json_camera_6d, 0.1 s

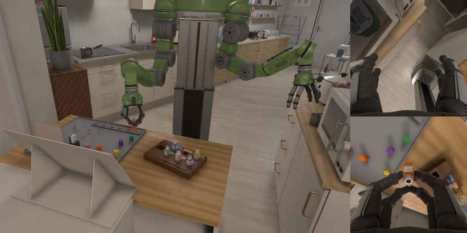R -193 29 1120, 1 94 34, 95 -11 29, 16, tips 19 -16 146, 18 16 146, -18 7 144, -18 -4 144. L 621 -66 1157, 10 95 29, -91 21 -36, 126, tips 18 74 147, 18 -74 147, -18 -74 147, -18 74 147. Base. Camera 672, 4 -90 -43
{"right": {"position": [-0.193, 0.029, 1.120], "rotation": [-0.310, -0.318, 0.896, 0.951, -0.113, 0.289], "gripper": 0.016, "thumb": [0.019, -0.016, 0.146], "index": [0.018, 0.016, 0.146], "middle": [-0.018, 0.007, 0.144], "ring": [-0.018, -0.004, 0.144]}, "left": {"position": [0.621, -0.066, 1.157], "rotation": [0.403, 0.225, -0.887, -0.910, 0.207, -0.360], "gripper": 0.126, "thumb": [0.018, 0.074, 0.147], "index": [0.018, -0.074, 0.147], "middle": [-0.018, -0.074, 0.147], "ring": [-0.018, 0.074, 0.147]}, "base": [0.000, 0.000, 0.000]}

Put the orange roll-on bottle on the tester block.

{"right": {"position": [-0.129, 0.039, 1.105], "rotation": [-0.456, -0.283, 0.844, 0.889, -0.187, 0.418], "gripper": 0.001, "thumb": [0.019, -0.001, 0.139], "index": [0.018, -0.005, 0.136], "middle": [-0.018, -0.010, 0.135], "ring": [-0.018, 0.012, 0.135]}, "left": {"position": [0.621, -0.067, 1.157], "rotation": [0.402, 0.225, -0.887, -0.910, 0.207, -0.360], "gripper": 0.126, "thumb": [0.018, 0.074, 0.147], "index": [0.018, -0.074, 0.147], "middle": [-0.018, -0.074, 0.147], "ring": [-0.018, 0.074, 0.147]}, "base": [0.000, 0.000, 0.000]}
